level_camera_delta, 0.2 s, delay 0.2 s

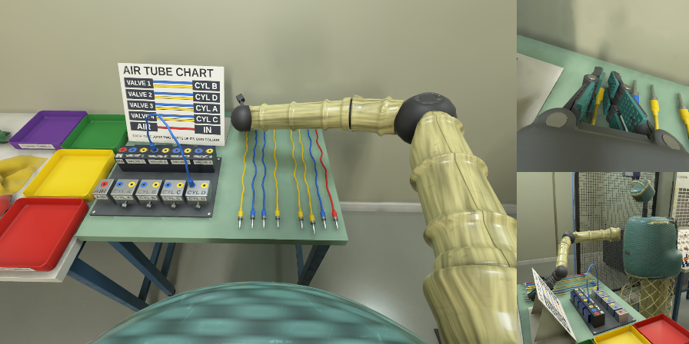R -43 601 821, 2 58 82, 100 0 -2, 12. Camera 1451, 0 76 65, 100 0 0

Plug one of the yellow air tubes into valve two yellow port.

R499493499498500500488
